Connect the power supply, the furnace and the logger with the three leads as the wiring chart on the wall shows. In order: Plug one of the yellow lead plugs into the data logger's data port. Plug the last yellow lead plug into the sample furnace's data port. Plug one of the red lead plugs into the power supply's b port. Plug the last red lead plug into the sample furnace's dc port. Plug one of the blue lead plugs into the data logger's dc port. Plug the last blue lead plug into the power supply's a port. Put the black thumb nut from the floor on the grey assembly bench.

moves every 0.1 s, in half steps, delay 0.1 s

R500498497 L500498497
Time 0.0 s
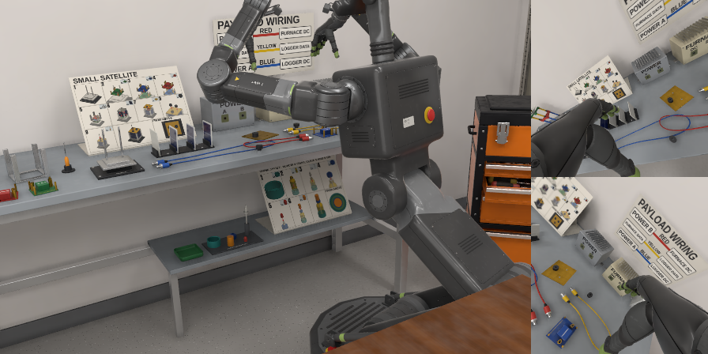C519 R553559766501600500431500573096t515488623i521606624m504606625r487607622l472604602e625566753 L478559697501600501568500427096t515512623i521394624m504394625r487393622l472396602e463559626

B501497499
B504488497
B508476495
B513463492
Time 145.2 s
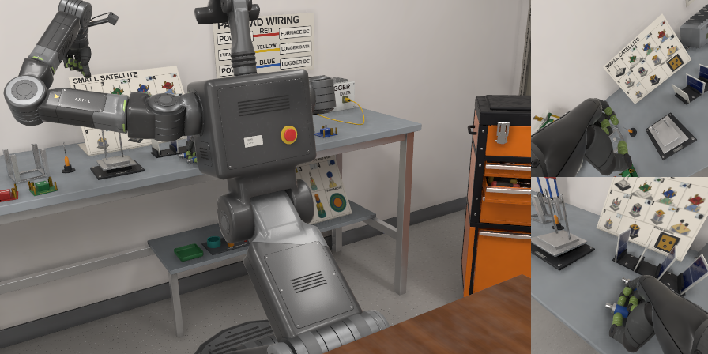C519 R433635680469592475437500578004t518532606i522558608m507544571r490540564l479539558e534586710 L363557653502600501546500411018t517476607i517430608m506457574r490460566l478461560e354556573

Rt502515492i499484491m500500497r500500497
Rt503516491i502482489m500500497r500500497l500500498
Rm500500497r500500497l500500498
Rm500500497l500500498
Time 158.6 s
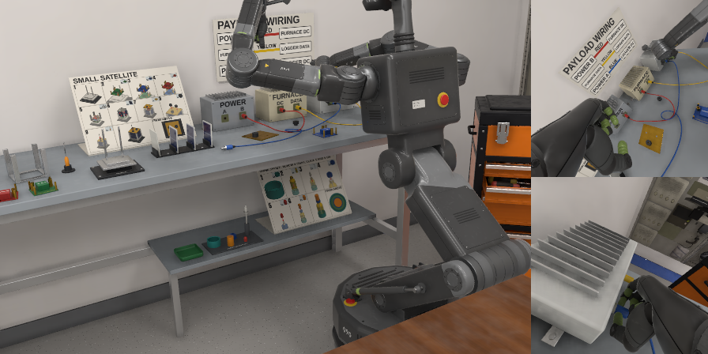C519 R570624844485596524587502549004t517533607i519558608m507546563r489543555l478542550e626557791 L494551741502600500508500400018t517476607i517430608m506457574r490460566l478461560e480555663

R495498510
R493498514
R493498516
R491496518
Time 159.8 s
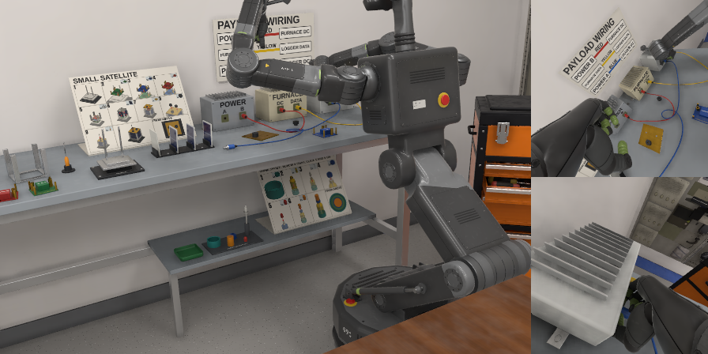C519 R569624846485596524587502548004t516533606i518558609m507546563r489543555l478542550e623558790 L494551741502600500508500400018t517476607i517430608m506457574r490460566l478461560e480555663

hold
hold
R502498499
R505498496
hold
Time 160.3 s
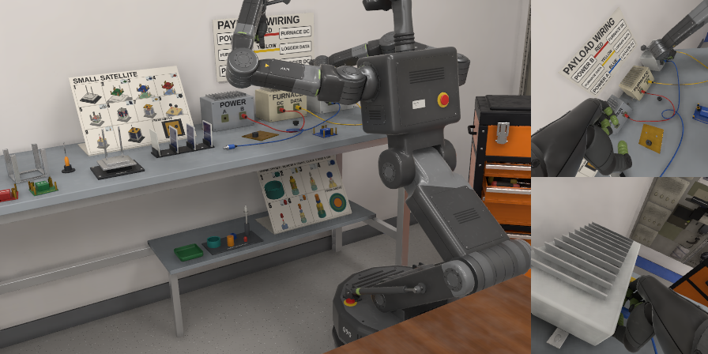C519 R569624846485596524587502548004t516533606i518558609m507546563r489543555l478542550e624558790 L494551741502600500508500400018t517476607i517430608m506457574r490460566l478461560e480555663

hold
R503498500t502512493i503486491
Rt501507497i502490495
Rt500503499i500496499
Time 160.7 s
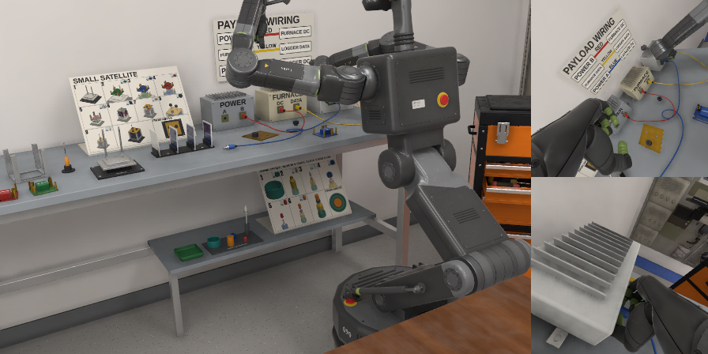C519 R569624846485596524587502549004t517533606i518558609m507546563r489543555l478542550e624558791 L494551741502600500508500400018t517476607i517430608m506457574r490460566l478461560e480555663

Rt500499500i499500500
Ri500501500
Rt500498499i500502499
R503500500t500498499i500502499
Rt500494500i499507500m500499502r500499501l500499501
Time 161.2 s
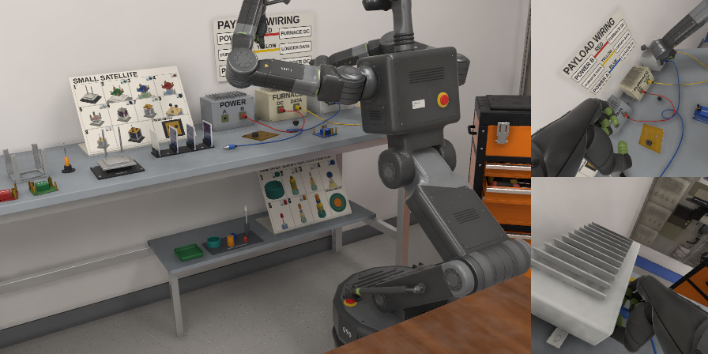C519 R569624846485596524587502549007t517531607i518560609m507546563r489543555l478542550e624558790 L494551741502600500508500400018t517476607i517430608m506457574r490460566l478461560e480555663

Rt500491500i499511499m500498506r501497503l501497503
Rt500492501i499508499m500498507r500500505l500499504
Rt500498500m500499507r500499504l501498504
R505494496m500500505r500499506l501499505
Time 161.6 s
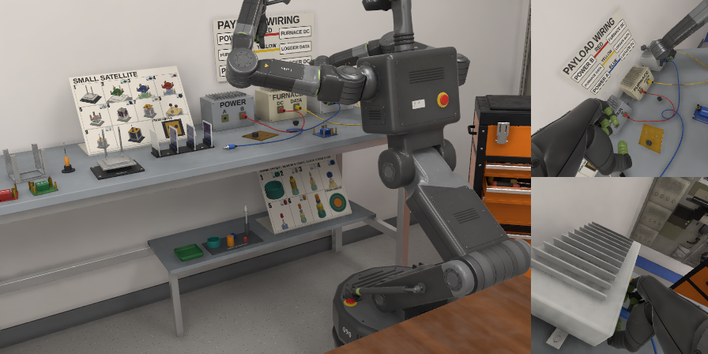C519 R569624846485596524587502549020t517522607i517570608m507544568r490541559l478540553e624558790 L494551741502600500508500400018t517476607i517430608m506457574r490460566l478461560e480555663

R510474484500498500500m500500504r500499505
R517452470500492500500t500501500r500500504l500501503
R526440457503474500500l500500502
R530444446504454502500
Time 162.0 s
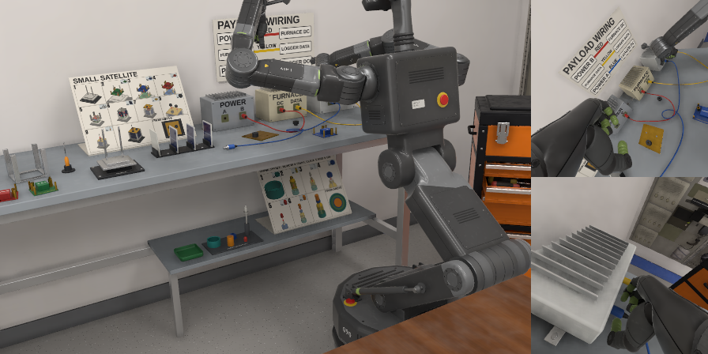C519 R570620843484596524586502550019t517523607i517571608m507543574r490540565l479539558e628554791 L494551741502600500508500400018t517476607i517430608m506457574r490460566l478461560e480555663

R534456437503442503500
R532468433503440503500
R531474432503440503500e597462499
R531474432503440503500e597466494
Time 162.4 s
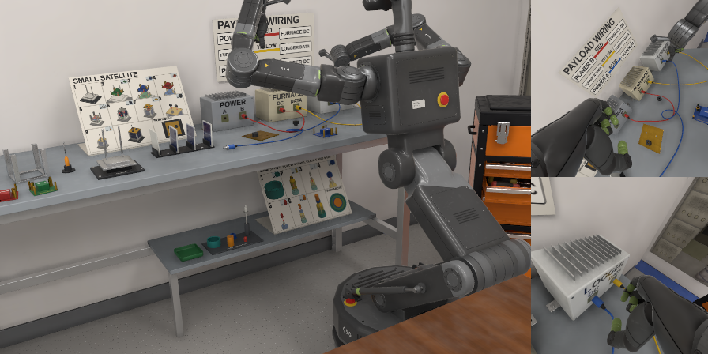C519 R576611831475595519563501577018t517523607i517571608m507543574r490540566l478539559e647542793 L494551741502600500508500400018t517476607i517430608m506457574r490460566l478461560e480555663

R531472434501440504500
R529474436501440504500
R529474436501440504500
R528472434501438504500
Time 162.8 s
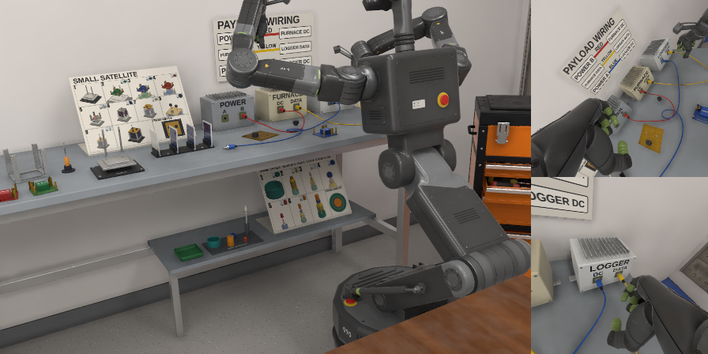C519 R581606817467594509527500596018t517523607i517571608m507543574r490540566l479539559e666537791 L494551741502600500508500400018t517476607i517430608m506457574r490460566l478461560e480555663

R528472434500440506500
R527470433500440506500e593512476
R528472434500442506500e587516473
R526472438500444506500e580516471
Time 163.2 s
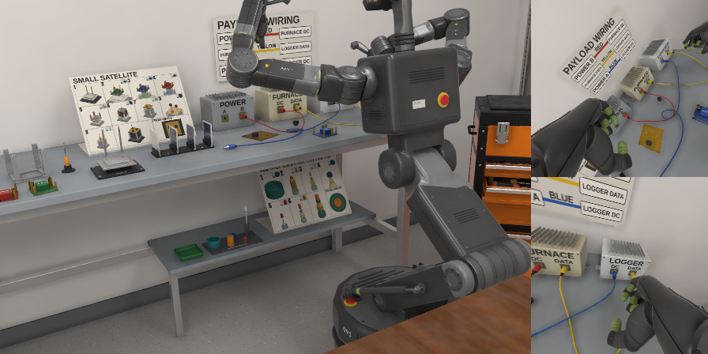C519 R586601804463593495485500599018t517523607i517571608m506543574r490540566l479539559e685539788 L494551741502600500508500400018t517476607i517430608m506457574r490460566l478461560e480555663

R523478449498456504500
R516480460498468501500
R509490477498482501500
hold
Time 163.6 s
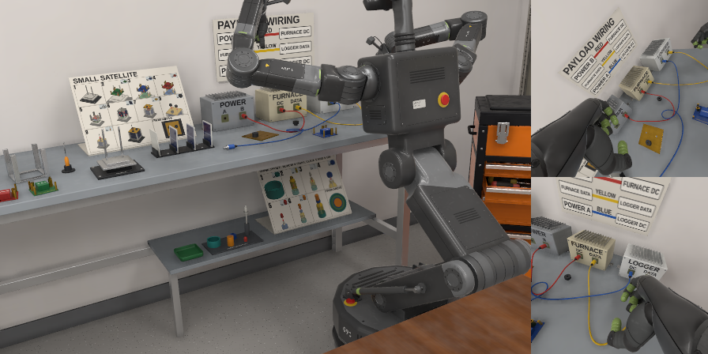C519 R591596793464592483455499590018t517523607i517571608m507543574r490540566l479539559e698542783 L494551741502600500508500400018t517476607i517430608m506457574r490460566l478461560e480555663

R502498499
hold
hold
B500502500
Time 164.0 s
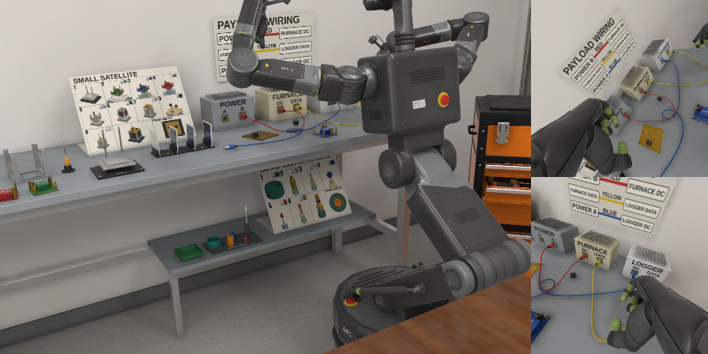C519 R591596792464591481452499588018t517523607i517571608m507543574r490540566l479539559e699542782 L494551741502600500508500400018t517476607i517430608m506457574r490460566l478461560e480555663

B500506500
B499513500
B499521500
B499528500
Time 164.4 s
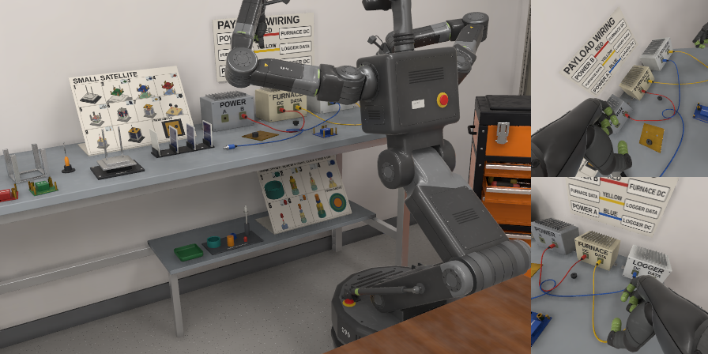C519 R589596791464591481453499588018t517523607i517571608m507543574r490540566l479539559e697542781 L493551740501600500508500400018t517476607i517430608m506457574r490460566l478461560e478555661

B498535500
B498541500
B498547500
B498551500
